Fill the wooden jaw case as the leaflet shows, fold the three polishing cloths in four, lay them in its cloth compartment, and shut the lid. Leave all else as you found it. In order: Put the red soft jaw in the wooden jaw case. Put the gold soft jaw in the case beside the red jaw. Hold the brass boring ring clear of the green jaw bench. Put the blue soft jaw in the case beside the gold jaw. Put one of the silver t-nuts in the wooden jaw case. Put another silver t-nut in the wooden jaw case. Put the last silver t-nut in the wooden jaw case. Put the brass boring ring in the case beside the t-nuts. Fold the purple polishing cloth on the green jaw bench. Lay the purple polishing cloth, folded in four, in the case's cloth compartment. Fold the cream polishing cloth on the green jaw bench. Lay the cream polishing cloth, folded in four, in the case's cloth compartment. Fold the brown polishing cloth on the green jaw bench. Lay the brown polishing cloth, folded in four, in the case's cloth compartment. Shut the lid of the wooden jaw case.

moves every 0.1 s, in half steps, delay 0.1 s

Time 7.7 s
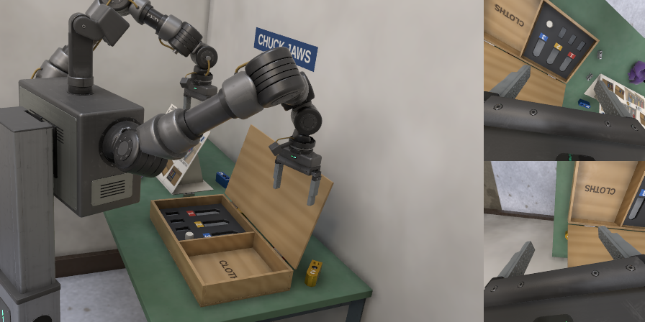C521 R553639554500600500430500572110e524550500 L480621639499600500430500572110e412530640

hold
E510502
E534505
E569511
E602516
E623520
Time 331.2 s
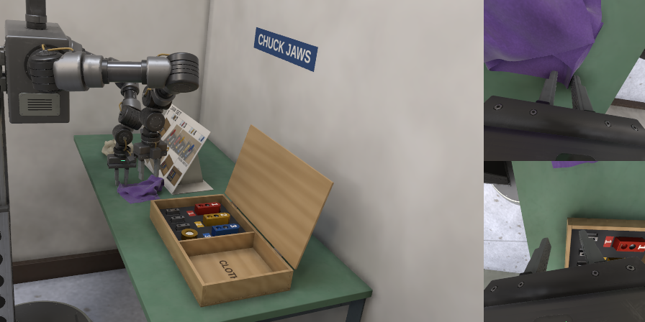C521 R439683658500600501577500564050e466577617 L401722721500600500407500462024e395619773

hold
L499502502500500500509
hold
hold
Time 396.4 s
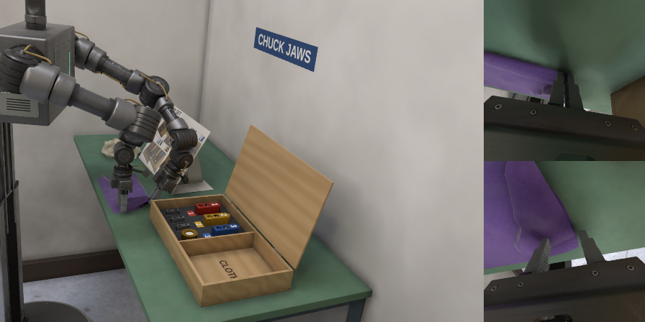C521 R415720667500600500542500409050e438621619 L437721684452586482542505410004e430621724

R500512500
hold
R501504498
hold
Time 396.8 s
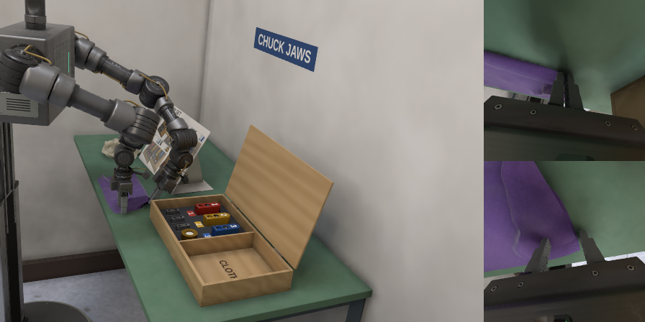C521 R415722667500600500542500409050e437622619 L437721684452586482542505410004e430621724

hold
R499506502500500500497
hold
R499508504
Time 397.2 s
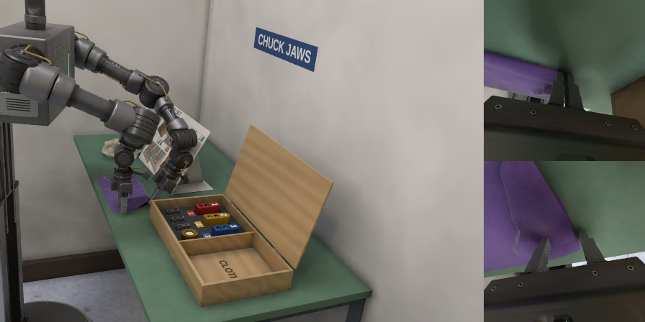C521 R415722667500600500542500409050e437622619 L437721684452586482542505410004e430621724

R499508504499500498497
R498508506
R498508506498500499497
R498508508
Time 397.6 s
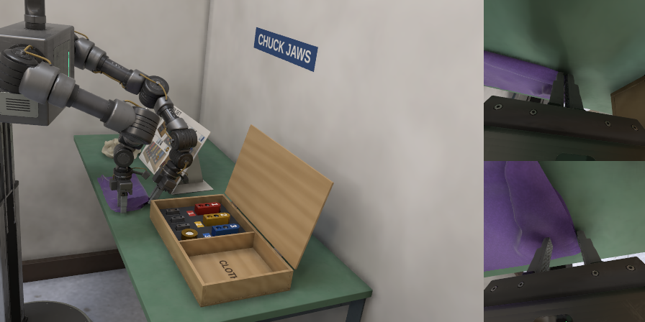C521 R414722668500600501543501410041e437622620 L437721684452586482542505410004e430621724

R498508508498500499497
R496508507
R496508505498500499497
hold
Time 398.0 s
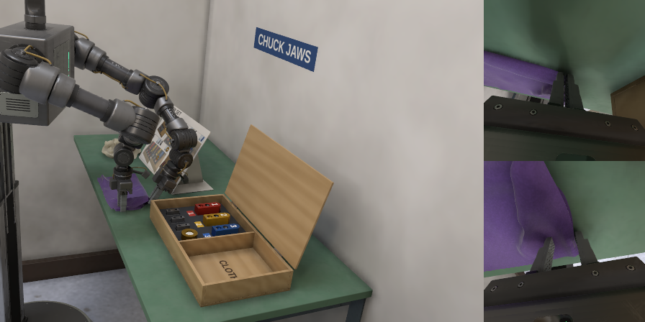C521 R414722669500600501543501410037e436622621 L437721684452586482542505410004e430621724

R498508501498500499497
hold
R501508498498502499497
hold
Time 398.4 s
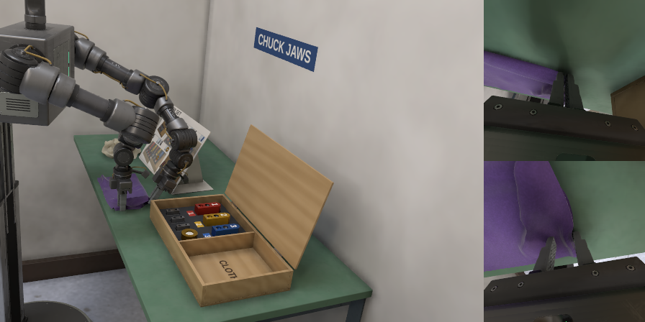C521 R414722670500600501543501410028e436623622 L437721684452586482542505410004e430621724

R501508496498500499497
hold
R499508498499500498497
R498510499
